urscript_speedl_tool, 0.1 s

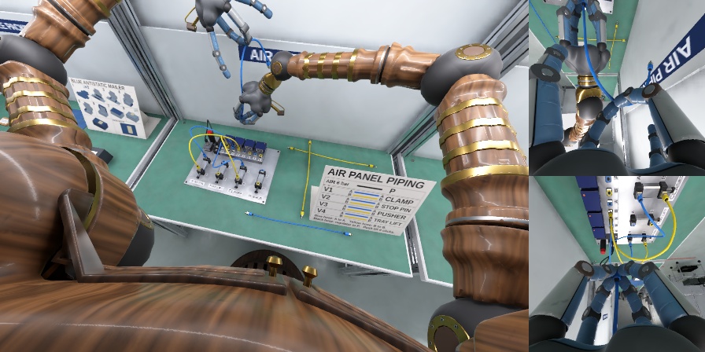R -98 548 618, -56 82 12, -74 -43 -51, 8, tips 0 -15 178, 15 0 178, 0 13 178, -15 -1 178. L -58 298 682, 64 77 -1, -47 40 78, 0, tips 0 8 163, 115 1 177, -1 -9 164, -116 0 177. Base. Camera 872, 0 86 50, 100 0 0

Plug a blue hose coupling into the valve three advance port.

speedl(in_tool([0.000, 0.000, 0.000, 0.00, 0.00, 0.00]), a=5) # right
rq_move(255) # right
set_thumb([0.000, 0.000, 0.000]) # right
set_index([0.000, 0.000, 0.000]) # right
set_middle([0.000, 0.000, 0.000]) # right
set_ring([0.000, 0.000, 0.000]) # right
speedl(in_tool([0.000, 0.000, 0.000, 0.00, 0.00, 0.00]), a=5) # left
rq_move(255) # left
set_thumb([0.000, 0.000, 0.000]) # left
set_index([0.000, 0.000, 0.000]) # left
set_middle([0.000, 0.000, 0.000]) # left
set_ring([0.000, 0.000, 0.000]) # left
set_base([0.000, 0.000, 0.00])
